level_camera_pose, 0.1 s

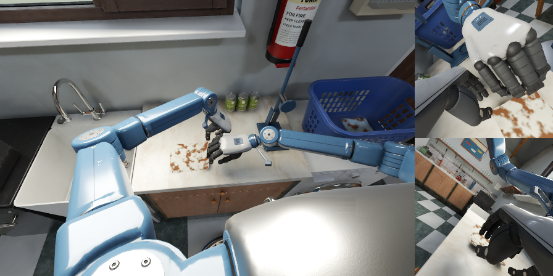R 47 814 424, -49 87 -4, -87 -49 -8, 30, tips 21 41 176, 30 92 178, 6 92 178, -18 93 172, -39 95 155. L 34 821 560, -32 95 -3, -95 -32 -8, 30, tips 21 -41 177, 30 -92 178, 6 -92 178, -18 -93 173, -39 -96 155. Camera 1791, 0 82 57, 100 0 0
R512704356451587496413451492030t500500500i500500500m500500500r500500500l500500500 L508705390468595497405468492030t500500500i500500500m500500500r500500500l500500500

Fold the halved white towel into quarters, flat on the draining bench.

R512703356452588496412452492030 L509703390475597497404475492030
